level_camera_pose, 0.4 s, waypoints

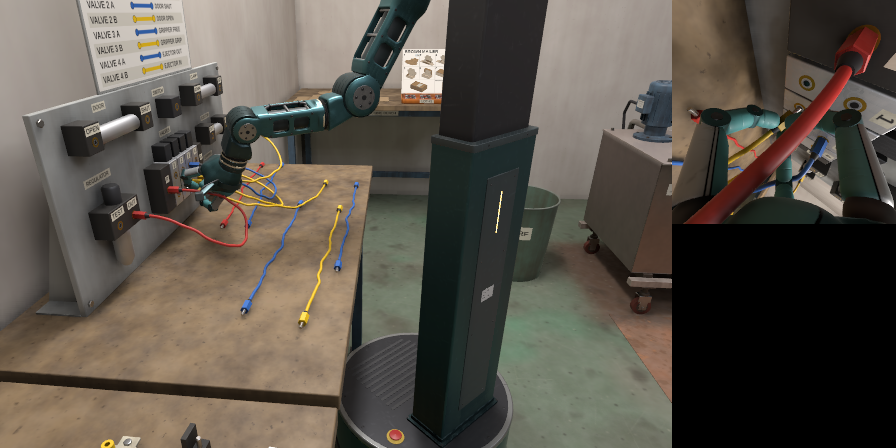R -345 387 1058, -72 49 49, -27 -85 45, 11, tips 0 -15 138, 9 5 135, -14 8 138. Base. Camera 1290, -1 42 91, 100 2 0
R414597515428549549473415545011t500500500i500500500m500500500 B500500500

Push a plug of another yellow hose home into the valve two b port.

R414597515428550549473415545000t500503498m504498497
